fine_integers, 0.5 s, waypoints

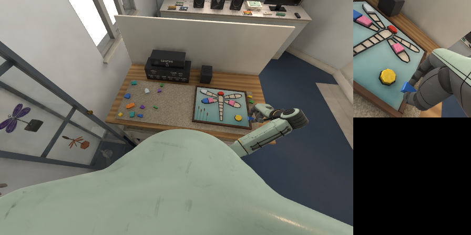R 497 -430 79, 0 0 -100, 100 3 0, 7, tips 20 38 148, 21 75 150, 8 53 81, -13 49 72. Camera 94 7 747, 47 5 -88, 12 -99 0
49732,-42966,7877,-21897,-22513,2,663,1969,3829,14839,2084,7492,14989,805,5313,8064,-1337,4946,7176

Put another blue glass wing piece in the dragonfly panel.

60419,-31652,8011,-23826,-20462,-20,0,2084,4815,14543,2209,6591,14810,808,5420,7638,-1340,5151,6809
